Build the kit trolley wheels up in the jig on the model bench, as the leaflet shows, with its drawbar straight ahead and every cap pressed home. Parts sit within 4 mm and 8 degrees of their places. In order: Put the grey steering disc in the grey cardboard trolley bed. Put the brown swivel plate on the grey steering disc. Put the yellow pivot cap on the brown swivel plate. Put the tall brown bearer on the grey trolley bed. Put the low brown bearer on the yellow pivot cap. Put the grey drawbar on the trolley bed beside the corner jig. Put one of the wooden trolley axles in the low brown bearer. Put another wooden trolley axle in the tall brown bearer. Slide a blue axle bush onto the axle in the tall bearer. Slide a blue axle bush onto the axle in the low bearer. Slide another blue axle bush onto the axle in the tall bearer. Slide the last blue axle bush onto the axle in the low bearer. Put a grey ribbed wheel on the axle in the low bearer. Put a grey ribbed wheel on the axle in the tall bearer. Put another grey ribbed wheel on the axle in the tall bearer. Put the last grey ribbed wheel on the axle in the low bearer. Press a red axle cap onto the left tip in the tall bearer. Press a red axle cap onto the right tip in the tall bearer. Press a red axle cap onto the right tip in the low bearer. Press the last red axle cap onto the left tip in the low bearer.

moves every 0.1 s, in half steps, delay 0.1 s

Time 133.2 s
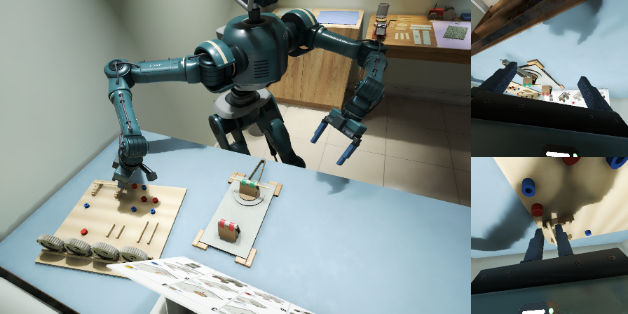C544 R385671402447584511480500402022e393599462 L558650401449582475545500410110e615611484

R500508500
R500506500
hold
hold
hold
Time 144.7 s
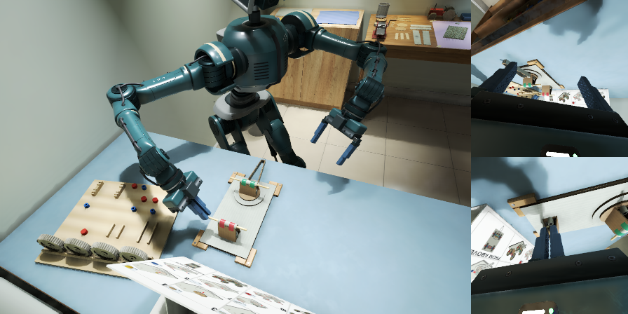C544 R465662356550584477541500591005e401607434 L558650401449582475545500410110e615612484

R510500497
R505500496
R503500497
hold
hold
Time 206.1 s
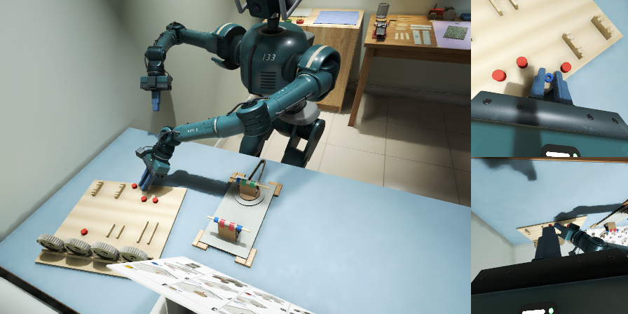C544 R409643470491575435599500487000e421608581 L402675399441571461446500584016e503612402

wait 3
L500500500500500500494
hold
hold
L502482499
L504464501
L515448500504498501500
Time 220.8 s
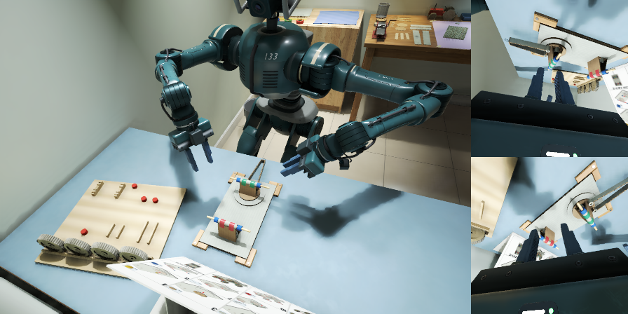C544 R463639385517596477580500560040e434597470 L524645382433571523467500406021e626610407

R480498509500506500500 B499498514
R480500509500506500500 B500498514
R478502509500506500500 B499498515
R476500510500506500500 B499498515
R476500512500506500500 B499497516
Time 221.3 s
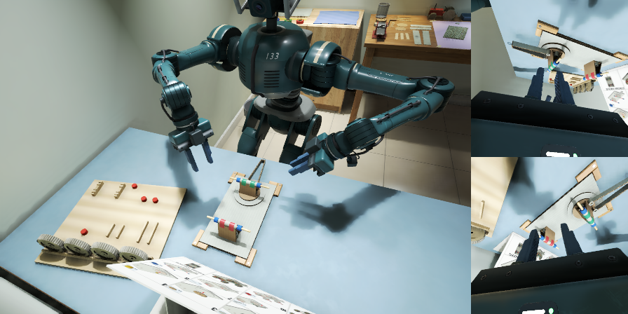C544 R463640385517596476580500560040e431597468 L529645382432571520472500404021e630610413

R476500512500506500500 B499497516
R474500510500506500500 B499497517
R475500512500508500500 B499498517
R475500512500508500500 B499498518
R473500513500508500500e482494516 B499497518
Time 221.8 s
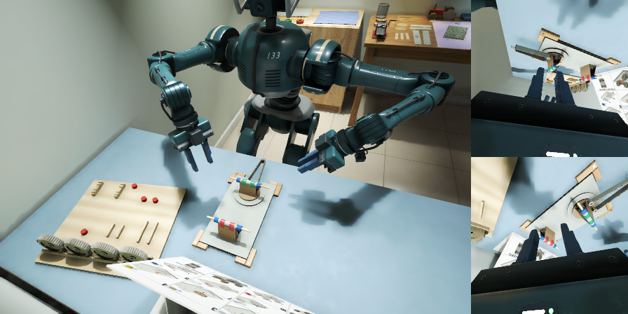C544 R463639385517596476580501559040e427598467 L536645384431571516478500402021e635610421

R473500513500506500500 B499497519
R471500514500506500500 B499497519
R470498512500508500500 B499497519
R469500514500508500500 B499497520
R469500514500508500500 B498497521
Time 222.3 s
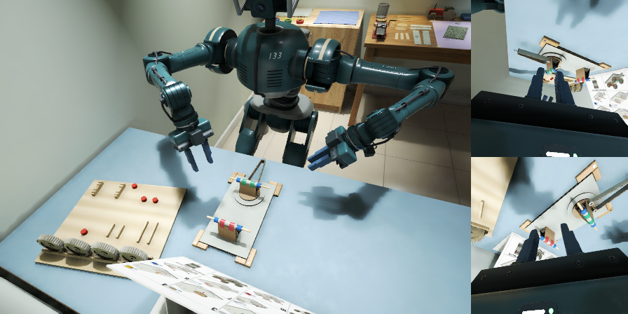C544 R463639385517596476580501559040e423597466 L544645386430571511485500401021e640610430

R469500514500508500500 B498497521
R469500514502510499500 B499496521
R467500515502510499500 B499496521
R467500515500508500500e477494520 B499496522
R468500517500508500500 B498497522
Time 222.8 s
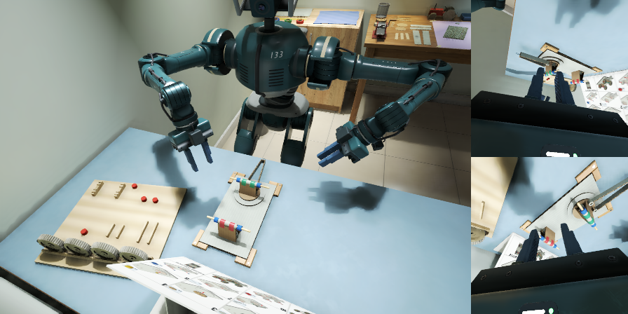C544 R463639385517596477581500559040e420597464 L552645389429571505493500400021e644610440

R467500515500510500500 B499497523
R465502515500510500500 B499497523
R465500515500510500500 B499496524
R463500516500508500500 B498496523
R464500518500508500500 B498496524
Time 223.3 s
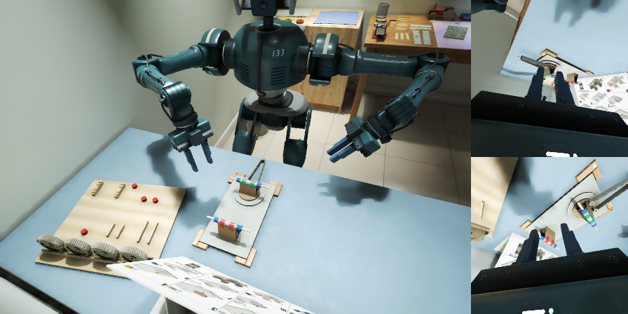C544 R463639385517596476581500559040e416597462 L561645393429571499501500400021e648610452

R464500518500510500500 B498496524
R463500516501510502500 B499496525
R463500516500510500500e478492524 B499496524
R463500516500510500500 B499496525
R462498519500510500500 B498496525
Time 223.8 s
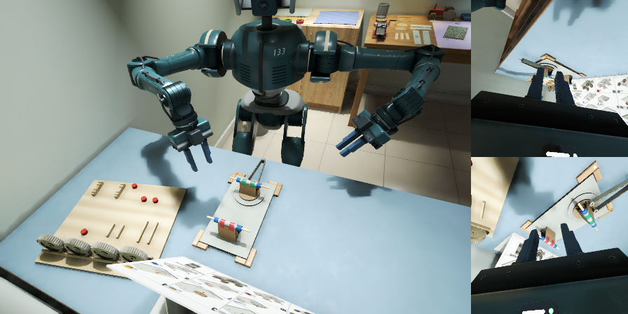C544 R463640385517596476580501559040e412597460 L569646398429571493510500401021e651610465

R462500519500510500500 B498496526
R462500519502510499500 B498496525
R464500518502510499500 B499496525
R461500517500510500500 B499496526
R461500517500510500500 B498496526
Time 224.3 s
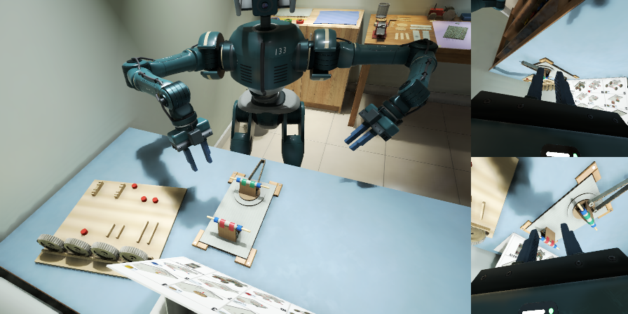C544 R463639385517596476580500560040e408598457 L578645404430571486519500402021e653610478

R462500519500512500500 B498496526
R462500519500512500500 B498496526
R459500517500510500500 B499496527
R459500517501510502500 B499496526
R460500519501510502500e476496529 B499496526
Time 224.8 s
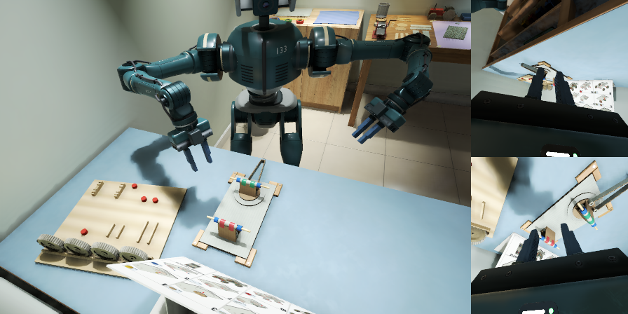C544 R463639385517596476580500559040e405599454 L586645411432571480529500404021e654610492

R462502519500510500500 B498496526
R462500519500510500500 B498496527
R462500519500510500500 B498496526
R459498517500512500500 B498496526
R460500519502512499500 B498496526
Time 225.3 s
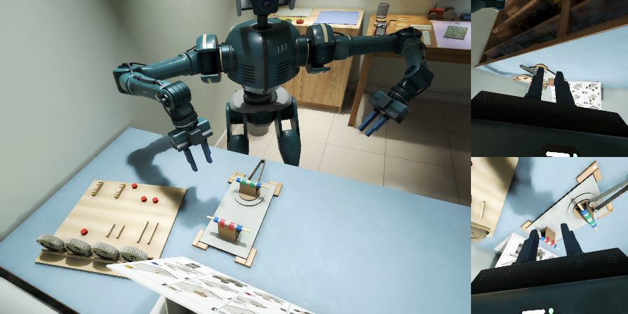C544 R463639385517596476580501559040e402599452 L594645419434571473538500407021e653609506

R462500519500510500500 B499496527
R462500519500510500500 B499496526
R461500517500510500500 B499496526
R461500517500510500500 B498496526
R462500519500510500500 B498496526
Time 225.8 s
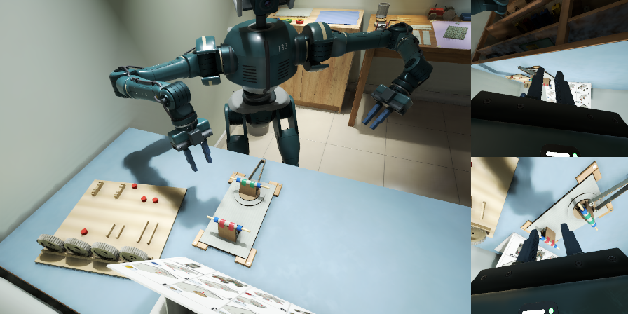C544 R463639385517596476580500559040e400601449 L601645427437571467547500412021e651609520

R460500519500510500500 B498496526
R459500517501510502500 B499496526
R461500517503510501500 B499496526
R464500518502512499500 B498496525
R464500518500512500500 B498496525
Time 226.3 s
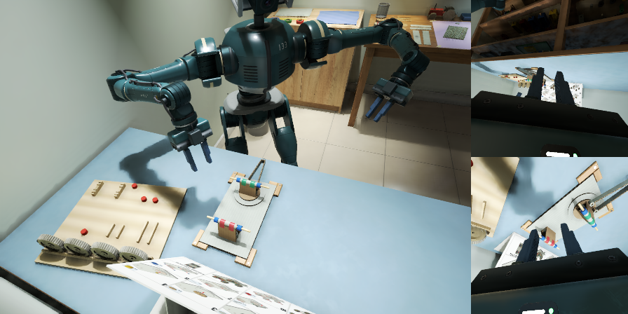C544 R463639385517596477580500559040e398602446 L607645436441571461555500417021e648609533

R462500519500510500500 B498496525
R463500516500510500500 B499496525
R463502516500510500500 B499496525
R464500518500510500500 B499496525
R464500518500508500500 B498496524
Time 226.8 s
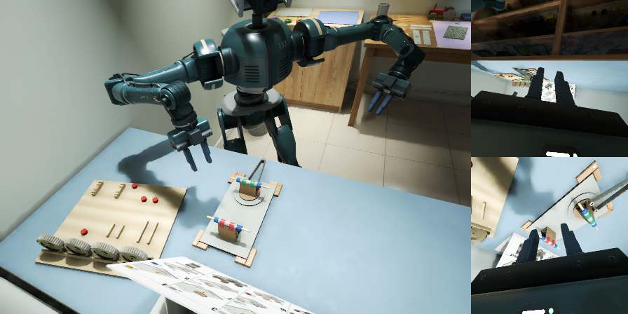C544 R463639385517596476581500559040e397604444 L611645446445571456563500422021e644609546

R466500517500508500500 B498496523
R465500515500510500500 B498496523
R465500515500510500500 B499496524
R465500515500510500500 B499497523
R467500515500510500500 B499497523
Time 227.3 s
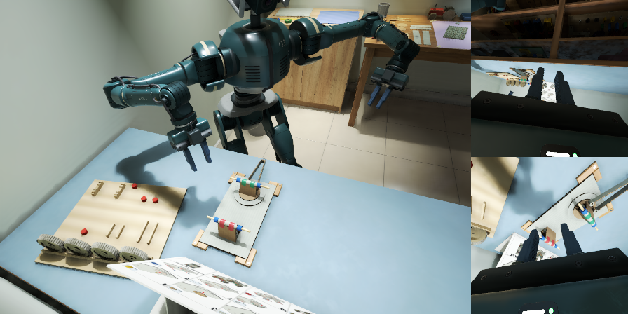C544 R462639385517596476581500559040e395606442 L615645455449571451569500428021e639609557

R467500515501508502500 B498497522
R467500515501508502500 B498496522
R467500515500508500500 B499496522
R469500514500508500500 B499497521
R469502514502508499500 B499497521
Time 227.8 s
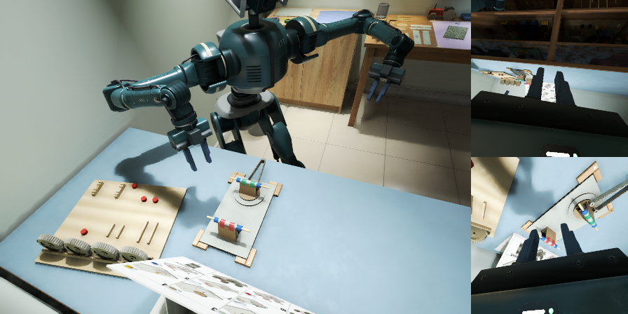C544 R462639385517596476580501559040e395608441 L617645463453571447575500434021e633609568

R469500516500508500500 B499497520
R471500514500508500500 B499497520
R472500511500508500500e488514523 B499497519
R473500513500508500500 B499497519
R471500514500508500500 B499497519
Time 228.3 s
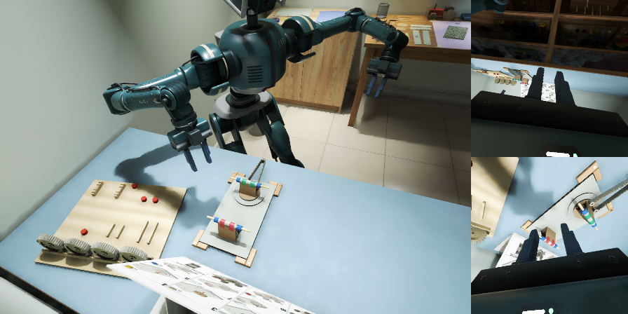C544 R463639385517596476581501559040e395611439 L620646471457571444579500439021e627610576

R473500513500508500500 B498497518
R475500512500508500500 B498497517
R475500512500506500500 B499497517
R475500512503506501500e492514520 B499497517
R476500510503506501500 B499498516
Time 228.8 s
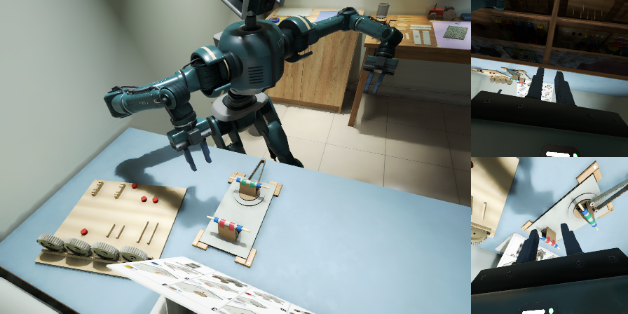C544 R462639385517596476581501559040e395613438 L621645479461571441583500445021e621610584

R478500509500506500500 B499498516
R478500511500506500500 B499498515
R478500511500506500500 B499498515
R478500509500506500500 B499498514
R480500509500506500500 B500498514
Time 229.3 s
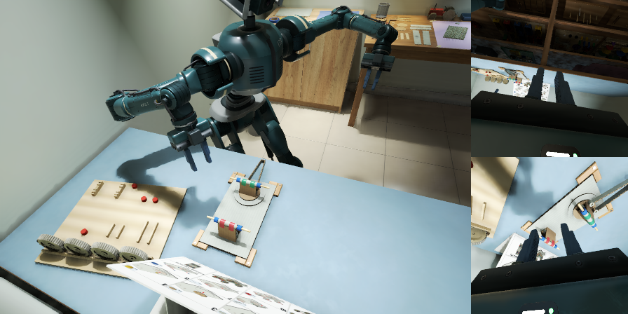C544 R462639385517596476581500559040e396616437 L621645485464571439586500449021e616610590

R482500508500506500500 B500498513
R482500508500504500500 B499498512
R482500508500504500500 B499498511
R483500507500504500500 B499498511
R485500507500504500500e497512511 B499498511
